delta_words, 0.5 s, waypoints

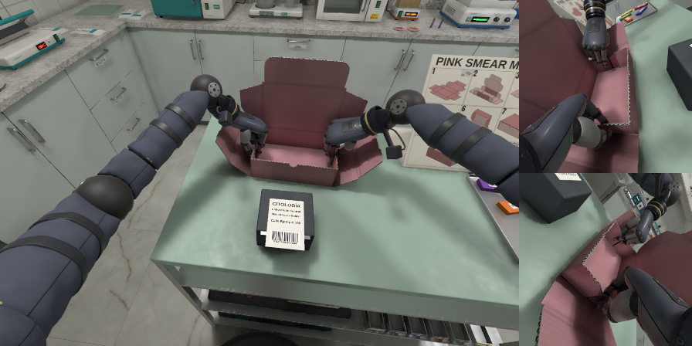R 214 474 490, 4 96 26, -99 0 16, 0, tips 15 38 124, 16 55 125, 7 45 63, -10 43 56, -22 41 51. L -13 472 489, 3 99 -15, -95 -2 -32, 0, tips 11 -40 124, 17 -50 125, 6 -45 63, -10 -42 54, -22 -42 50. Base. Head 0 49. Camera 1381, 0 75 66, 100 0 0

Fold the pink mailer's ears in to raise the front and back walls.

R down 3 away 4 tipnear 1 open 17t500486500i499514500m500499509r500498506l501498505 L left 3 down 20 away 1 tipnear 2 tipleft 1t506476489i505523488m500500500r500499502l501501501 B500500500 E500499
